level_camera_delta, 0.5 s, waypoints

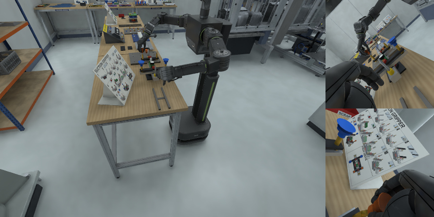R -170 532 1326, -4 100 -2, -75 -5 -66, 12, tips 12 26 105, 20 50 105, 5 51 105, -9 36 47, -18 35 43. L 11 525 848, -8 94 33, 23 34 -91, 52, tips 13 -7 105, 20 -71 106, 6 -72 105, -9 -34 55, -18 -33 50. Base. Camera 1595, 1 67 74, 100 -2 0

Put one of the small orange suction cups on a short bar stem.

R501503500500500500488t500513496i499495498m500492496r500500500l500500500 L500500500500500500501t500500500i500500500m500500500r500500500l500500500 B500500500
